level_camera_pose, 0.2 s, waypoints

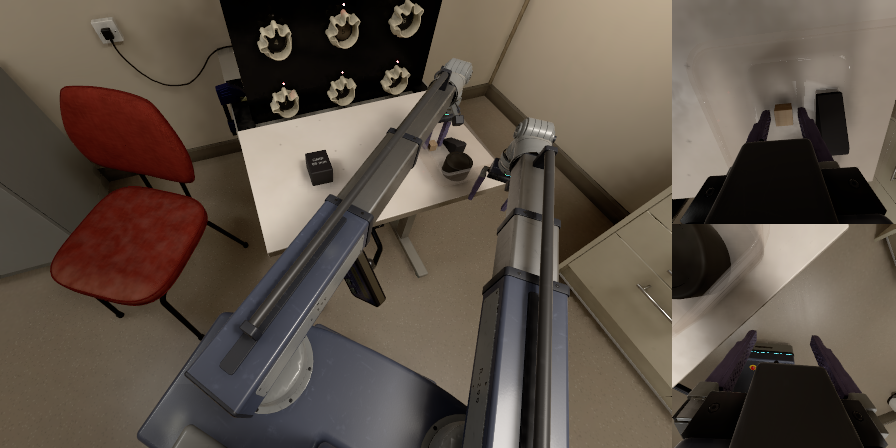R 431 687 526, 0 100 0, 90 0 -44, 80. L 315 687 762, 0 100 0, 96 0 27, 40. Camera 1433, 0 84 55, 100 0 0
R608672381500600500590500456080 L579672440500600500596500527040

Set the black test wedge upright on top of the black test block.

L579672440500600500596500527045
